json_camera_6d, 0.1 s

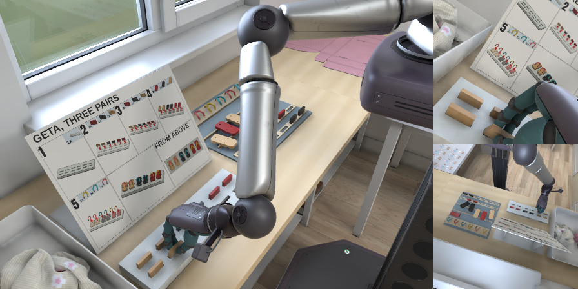R -88 218 786, -27 73 63, -77 -56 31, 3, tips 15 37 124, 23 55 126, 6 55 126, -10 43 56, -22 42 51. Base. Camera 703, 0 -79 -61
{"arm": {"position": [-0.088, 0.218, 0.786], "rotation": [-0.577, 0.396, -0.714, -0.770, -0.555, 0.315], "gripper": 0.003, "thumb": [0.015, 0.037, 0.124], "index": [0.023, 0.055, 0.126], "middle": [0.006, 0.055, 0.126], "ring": [-0.010, 0.043, 0.056], "little": [-0.022, 0.042, 0.051]}, "base": [0.000, 0.000, 0.000]}

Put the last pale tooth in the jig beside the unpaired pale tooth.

{"arm": {"position": [-0.084, 0.219, 0.786], "rotation": [-0.578, 0.394, -0.714, -0.772, -0.547, 0.324], "gripper": 0.000, "thumb": [0.015, 0.049, 0.120], "index": [0.023, 0.049, 0.123], "middle": [0.006, 0.049, 0.123], "ring": [-0.010, 0.043, 0.056], "little": [-0.021, 0.041, 0.051]}, "base": [0.000, 0.000, 0.000]}
